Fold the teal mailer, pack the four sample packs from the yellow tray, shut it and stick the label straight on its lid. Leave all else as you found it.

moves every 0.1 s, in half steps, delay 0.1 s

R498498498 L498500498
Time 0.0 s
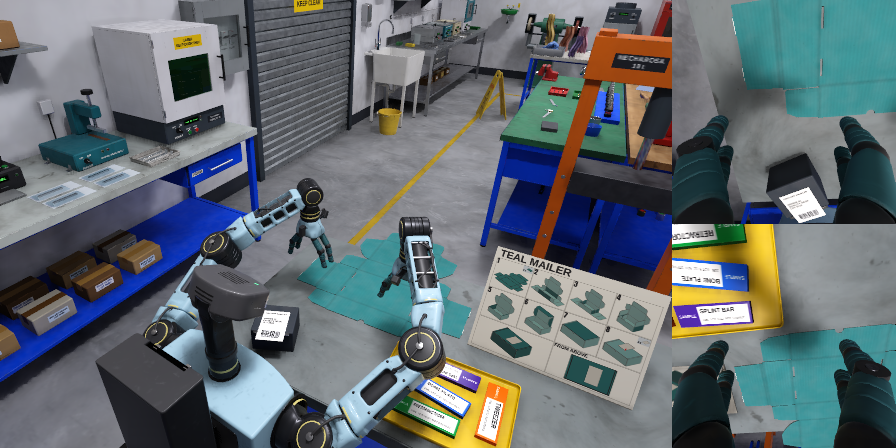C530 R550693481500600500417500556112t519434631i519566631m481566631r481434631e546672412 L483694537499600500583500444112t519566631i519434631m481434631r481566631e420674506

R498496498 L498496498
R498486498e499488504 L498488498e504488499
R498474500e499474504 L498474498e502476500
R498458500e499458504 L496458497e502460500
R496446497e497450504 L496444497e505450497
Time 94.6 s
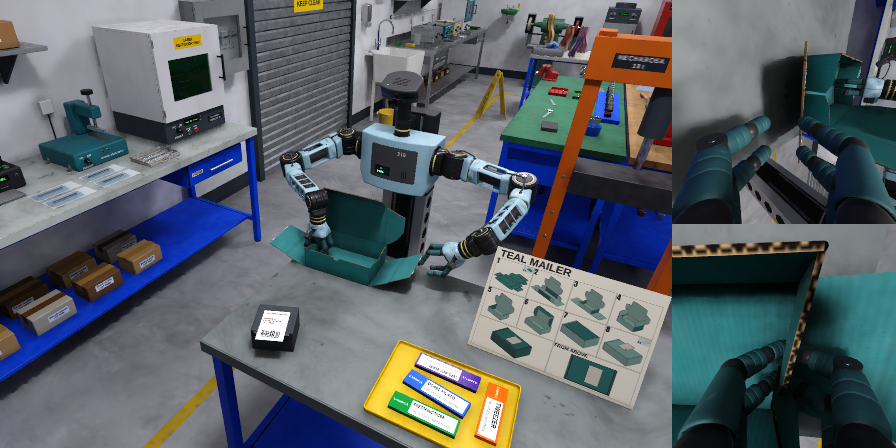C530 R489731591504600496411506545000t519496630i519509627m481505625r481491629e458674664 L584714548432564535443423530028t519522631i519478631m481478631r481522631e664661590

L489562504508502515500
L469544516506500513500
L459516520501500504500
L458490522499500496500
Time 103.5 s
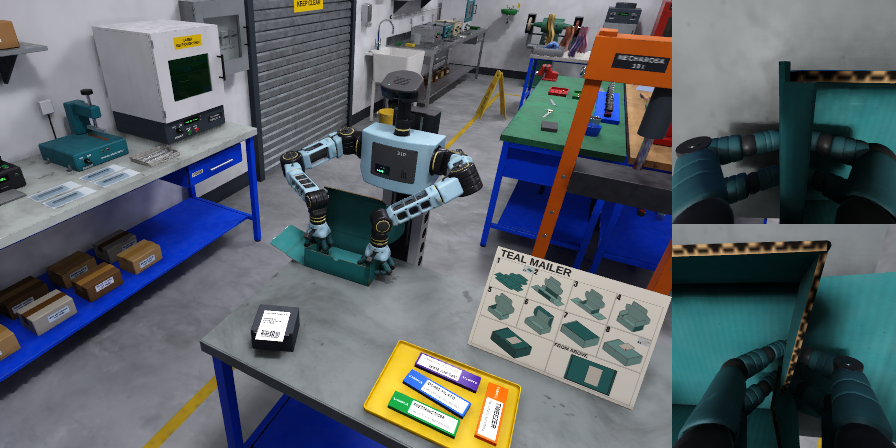C530 R489731591504600497411506545000t519497630i519510627m481505625r481491629e458674664 L539733561499600500411499546005t519513606i519492601m481492601r481513606e607646574

Lt500496496i500506499m500506499r500490493
Lt500497497i500505500m500505500r500492494
Li500504501m500504501r500493496
R497520504t499509495i500489495m500490495r500513494 Lt500498498i500503501
R497516504t500503499i500496499m500497499r500504499 L495516503m500503501r500494496
R497510504t500499500i500501500m500501500r500499500 L495514503
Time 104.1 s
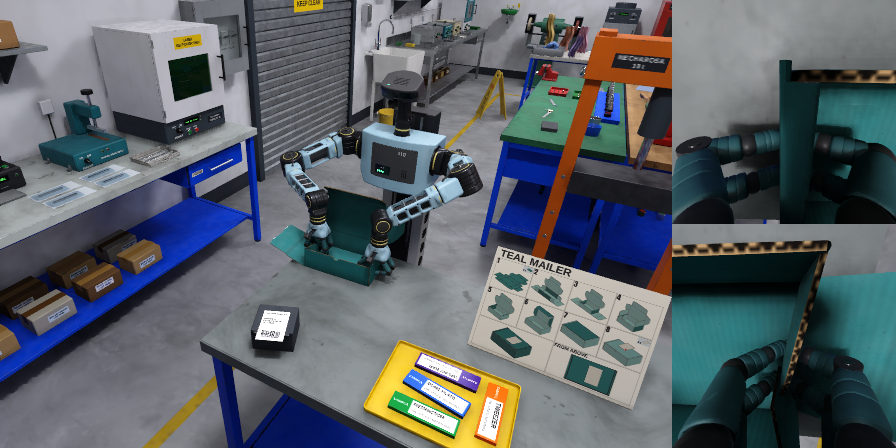C530 R489731591504600497411505545000t519497630i519510627m481505625r481491629e458674664 L539733561499600500411499546005t519513606i519492602m481492602r481513605e607646574

R497504504t500497500i500503500m500503500r500497500 Lr500494497
R497490504t500495500i500505500m500505500r500495500
R498442500t500484501i500511502m500513504r500490501
R493388495500502498500t500484501i500512503m500515505r500492502 Lm500504500
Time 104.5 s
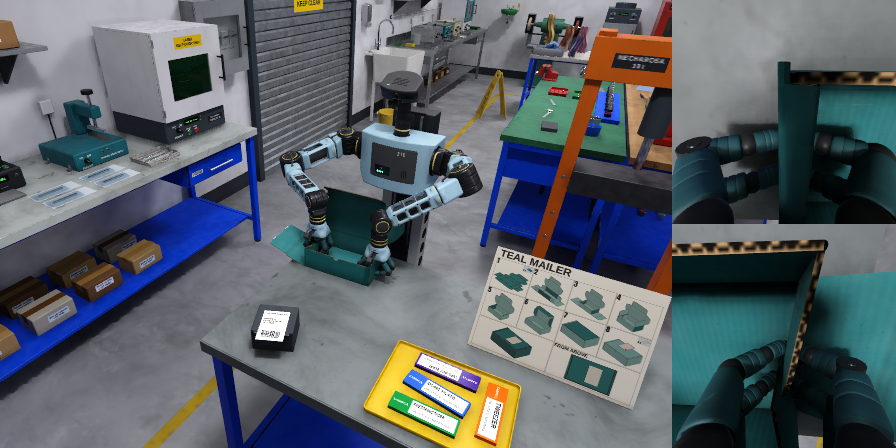C530 R488731591504600498411505545006t519493630i519515627m481509625r481487629e458673664 L539733561499600500411499546006t519513606i519492602m481492602r481512605e607646574

R470360496494512485500t500490501r500496502
R439362499488528470500t500498500i500504502
R401384501479546448500i500499501m500501501 Li500503500m500503500r500496498
R378410502475558438500i500495501m500497501 Lt500499499
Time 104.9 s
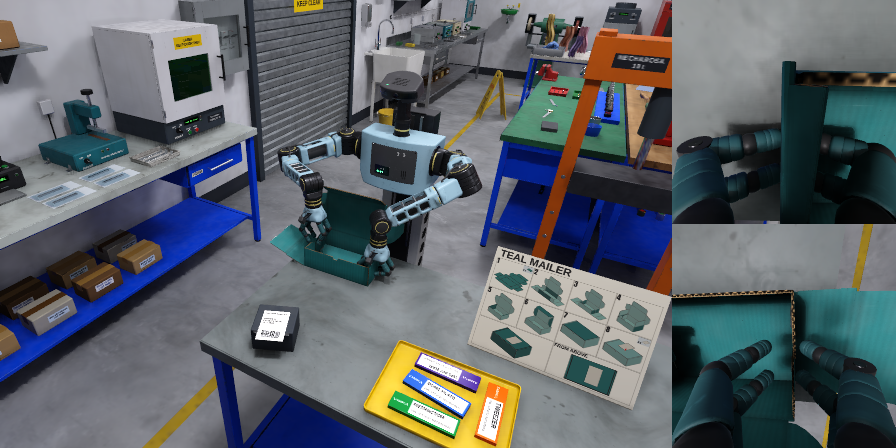C530 R485712590511599494415512551028t519480631i519524630m481522630r481481631e456667666 L538733561500600500411500546005t519513606i519492603m481492603r481512604e607646574

R400444503479546450500m500497501 Li500502500r500496499
R441472503488528470500 Lr500497499
Ri500498500 Li500502500
hold
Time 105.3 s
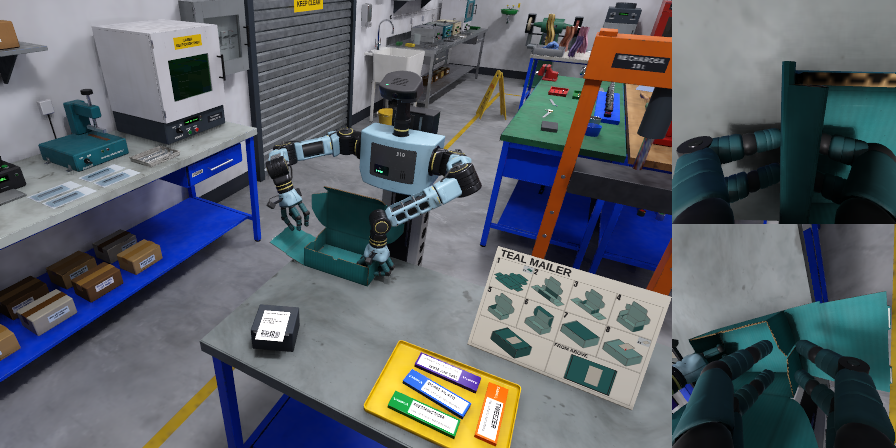C530 R469700590534591478437540567023t519481631i519520631m481519631r481481631e451667677 L538733561500600500411500546005t519513606i519492603m481492603r481512605e607646574

Lt500499499m500502500
R500500500
R486508526491494493500t500504500i500495500m500495500r500505500
R461520571477482480500
